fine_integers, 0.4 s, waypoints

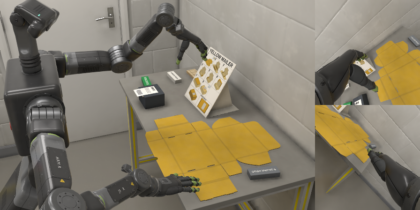R 379 -321 874, 23 4 -97, 93 29 24, 28, tips 56 104 74, 26 140 101, 4 153 102, -18 145 98, -39 121 88. L 610 99 1186, 0 0 -100, -100 0 0, 96, tips 15 12 123, 21 -106 124, 4 -106 125, -13 -107 122, -28 -104 102. Base. Camera 79 -1186 1802, 24 82 -51, 95 -30 -3
37907,-32114,87439,17552,23890,2601,2806,5551,10370,7431,2640,14046,10079,447,15307,10204,-1773,14463,9757,-3946,12065,8817,60992,9911,118599,22208,-22186,-57,9600,1509,1198,12309,2108,-10566,12423,399,-10620,12530,-1252,-10690,12154,-2813,-10438,10221,0,0,0

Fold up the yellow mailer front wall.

29902,-21094,79960,14316,25361,4432,2842,5592,10442,7478,2635,14234,9737,456,15309,10201,-1770,14465,9753,-3983,12242,8535,60948,9919,118603,22206,-22183,-40,9600,1509,1198,12309,2108,-10566,12423,399,-10620,12530,-1252,-10690,12154,-2813,-10438,10221,-3,6,1
